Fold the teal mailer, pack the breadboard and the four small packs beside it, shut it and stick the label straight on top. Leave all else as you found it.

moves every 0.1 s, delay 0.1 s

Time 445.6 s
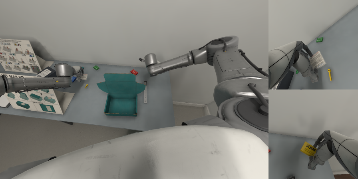C558 R542649392501600503562498579021t515524622i517574623m507548568r489547560e599560338 L389649373485599503504504400031t514482625i517417626m507452568r489453560e363552279 E487558

R501494476499480500500t500513497 L526498457499520499500t501486498
R501494475500481501500t500513497e520490489 L527497458499520499500t501486498
R501494474500481501500t500513497e518491489 L527498458499520499500t501486498
R500494474500480500500t500513497e519491488 L527498458499520499500t501485497
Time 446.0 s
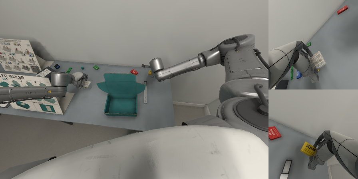C558 R542647382500600502536498593021t515524622i517574623m507548568r489547560e609556333 L400648356487599507476503403031t514482625i517417626m507452568r489453560e356549268 E487558

R500495474499480500500t500513497e517493488 L528498459499521499500t501485497
R500496474499480501500t500513497e516492488 L529498461499521499500t501485497
R499497475500480501500t500513497 L529497462499520499500t501485497i502513497
R499498474500481500500t500513497 L531497463499520499500t501486497
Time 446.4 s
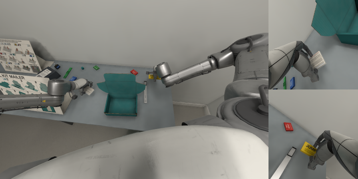C558 R542645371500600502508498600021t515524622i517574623m507548568r489547560e616552328 L411647339489599510448503414031t514482625i517417626m507452568r489453560e353548262 E487558

R499498474499481500500t500513497 L532497466500520500500t500486497
R499498473499480501500t500513497 L534498470500520500500t501486498
R498498473500480501500t500513497 L536498474499520499500t501486498
R498499474500481500500t499513497e511493490 L538498479499520499500t501486498
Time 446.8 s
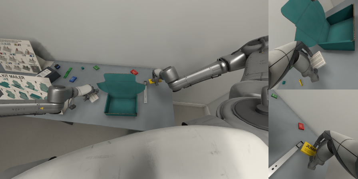C558 R541644360499600502479498598021t515524622i517574623m507548568r489547560e623550322 L425646326492599513426503433031t514482625i517417626m507452568r489453560e352547261 E487558

R498500474499481500500t499513497e509493491 L540498484499520500500t501485497
R497500474499480501500t499513497e510493490 L542499489499520500500t501485497
R497500474499480501500t499513497e509493491 L543499491499520500500t501485497
R497500473500480500500t499513497e506496493 L544500493500520500500t501486497
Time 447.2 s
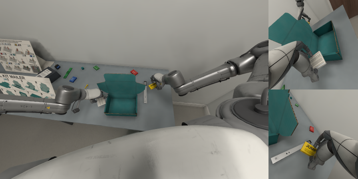C558 R540645349499600502452498588021t515524622i517574623m507548568r489547560e628548318 L442646319496599514410503457031t514482625i517417626m507452568r489453560e357546272 E487558

R497499474500480500500t499513497e505495494 L544499494500519499500t501486497
R497500473499481500500t499513497 L540502495499518499500t501486497
R495499473499481501500t499513497 L535506496499516500500t501486498
R495500473499480500500t499513497 L523521497500510500500t501486498
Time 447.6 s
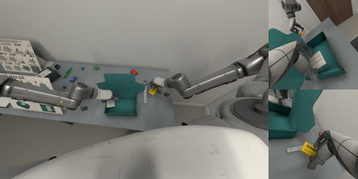C558 R539644338499600502428498570021t515524622i517574623m507548568r489547560e630546315 L460647317501599514401503484031t514482624i517417626m507452568r489453560e369544288 E487558

R494499474499480500500t499513497 L510536497500504500500t501486498
R492499474499480500500t499513497 L501543497t501485497i501513497
R491499474500480500500t499513497 L499541498t501485497
R492500474500481500500t499513497 L499532498t501486497
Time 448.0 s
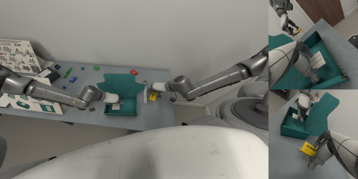C558 R536644327498600501411498546021t515524622i517574623m507548568r489547560e631544314 L466660316501599514400502493031t514482625i517417626m507452568r489453560e375556294 E487558

R492500474499481500500t499513497 L500521499t501486497
R492500474499480500500t499513497e487494515 L500510499t501486498e501510498
R492500477499481500500t499513497e486493516 Lt501486498i501512497e502505500
R495501486499488500500t499513497e490495512 L499504499t501486498
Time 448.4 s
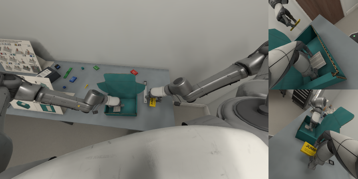C558 R533644317498600501402498519021t515524622i517574623m507548568r489547560e628543317 L466669317501599514400502493030t514481624i517419626m507452568r489453560e376565293 E487558

Rt499513497e496497506 L499504499500500499500t501486498
Rt499513497 Lt501486498
Rt499513497 Lt501486498
Rt499513497 Lt501486498
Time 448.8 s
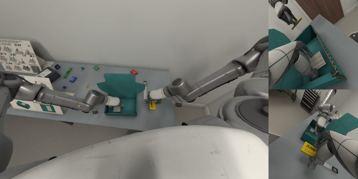C558 R532645313498600500400498508021t515524622i517574623m507548568r489547560e626542320 L466670317501599514400502493030t514482623i517419626m507452568r489453560e376565293 E487558

Rt499513497 Lt501486499
R498499500t499513497 Lt501486499
R498500500t499513497 Lt501486499
R498500500t499513497 Lt501486499
Rt499513497 Lt501486498
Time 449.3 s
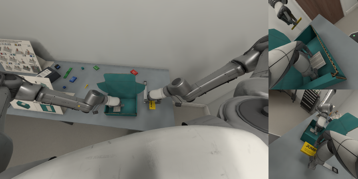C558 R532645313498600500400498508021t515524622i517574623m507548568r489547560e626542320 L466670317501599514400502493030t514482623i517419626m507452568r489453560e376565293 E487558

Rt499513497 Lt501486498
Rt499513497 Lt501486499
Rt499513497 L499502499t501493500i501506499
Rt499513497 L499500499t500500501i500501500
Rt499513497 L499499499t500501501i500500501
Rt499513497 L499497500i500499501
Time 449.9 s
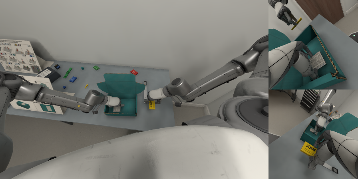C558 R532645313498600500400498508021t515524622i517574623m507548568r489547560e625542320 L466669317501599514400502493031t514482623i517418626m507452568r489453560e376565293 E487558

Rt499513497 L499491499t500501502i500499502
Rt499513497 L499481499t500502502i500499502
R488500500t499513497 L500468499t499506505i500494505m500501505r500502505
R467502502t499513497 L500456499t499506506i500492505m500500506r500503507
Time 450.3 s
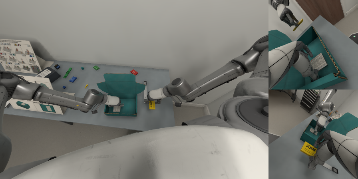C558 R532645313498600500400498508021t515524622i517574623m507548568r489547560e626542320 L466666316502599514400503493033t514484625i517416628m507452568r489453560e376561293 E487558

R451503504500501500500t499513497 L494455501499498500500t499503502i500496501m500500507r500503507
R445503504t499513497 L482462503498495500500t500501501i500499500m500500506r500501505
R445502503501501500500t499513497e445515535 L469471505497490499500t500499499i500501498m500501505r500500504
R445502502t499513497e445513531 L457480506497485499500
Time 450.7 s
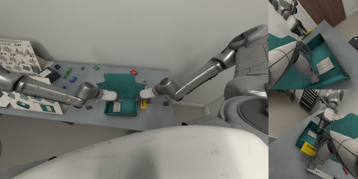C558 R514647315498600499400498509021t515524622i517574623m507548568r489547560e610548333 L463648317501599513401503489041t513489630i516410632m507453577r489457568e372545292 E487558

R448502502501501500500t498513497 L449485508496482499500t501498498i500501499m500500502
R454504502t498513497 L447487508496482499500t500495499i500504501m499500500
R468515502t498513497 L447487509496482499500t500500499i500501499m500500501
R485533501t498513497 L448488509495482500500t500499499i500500499
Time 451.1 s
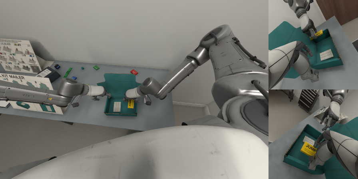C558 R493648316499600499401499510021t515524622i517574623m507548568r489547560e588553344 L444641321501600508406504466037t513486629i517412631m507453580r489456571e361536277 E487558

R497543500t498513497e494541493 L449488510495482500500t500495499i500505499m500500499r500500499
R502544499t498513497e500538491 L450487511496482500500t500500499i500500499m500499500r500500501
R503536499t498513497 L461489508497486500500t500499500i500501500r500500501
R502526499t498513497 L480495503t500494500i501506499m500500498r500500498
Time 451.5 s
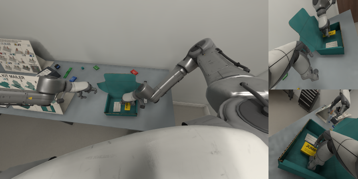C558 R489664317499600499401499510021t515524622i517574623m507548568r489547560e584568342 L421636325501600502419502442033t514483628i517415630m507453580r489456571e355527264 E487558

R501516500t498513497 L496498500500498501500t500500499i500499499m500501500r500501500
Rt498513497 Lt500498499i500502499m500501499r500500499
R501501499t498513497 Lt499504499i499496499m500500501r500500501
Rt498513497 Lt499500500i500501500
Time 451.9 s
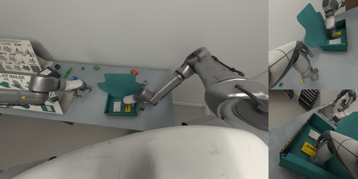C558 R489672317498600500401498510021t515524621i517574623m507548568r489547560e584575340 L416635326500600501423501437031t514482627i517416629m507453579r489457570e354525262 E487558

Rt498513497 Lt500495499i501505499m500500498r500500498
Rt498513497 Lt500502499i500498499m500500501r500500501
Rt498513497i502487496
Rt498513497 L502499500
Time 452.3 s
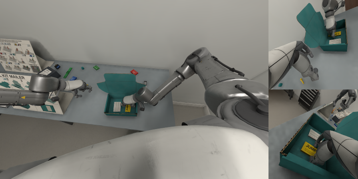C558 R489672317498600500401498510021t515524621i517574623m507548568r489547560e584575340 L416635326500600501422501437029t514481626i517418627m507453579r489456570e355525262 E487558

Rt498513497 Lt500501500
Rt498513497
Rt498513497
Rt498513497
Rt499510498i502490497 L499500499500499500500
R501499499t500503499i501497499 L492500499500494500500
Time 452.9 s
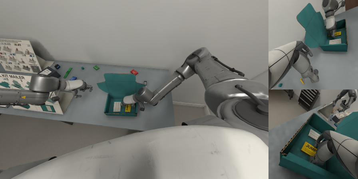C558 R489672317498600500401498510021t515524621i517574623m507548568r489547560e584575340 L416635326500600501422501437035t514485626i516413627m507453580r489456572e355525262 E487558

R501498499t500499500i499500500 L484499500500488500500
R501497499i500501500 L480499500500485500500
R501495499i500501500 L479499499500484500500
R501487499t500499500 L480499499500484500500
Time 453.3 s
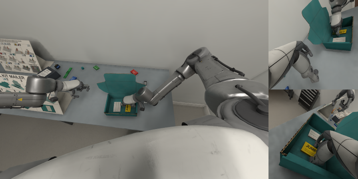C558 R489671317498600500401498510024t515522621i517576623m507548568r489547560e584575340 L410635326500600500432500426035t514485626i516413627m507453580r489456572e352527256 E487558

R501476499t499497500i499502500 L482500500500485500500
R501464499t499493503i499508501m500499504r500499503e498468510 L489500500500491500500
R502457499t500498501i500504500m500499506r500498505e499460511 L496499499
R509457499500501500500t499497502i499504501m500500506r500498507e507459507
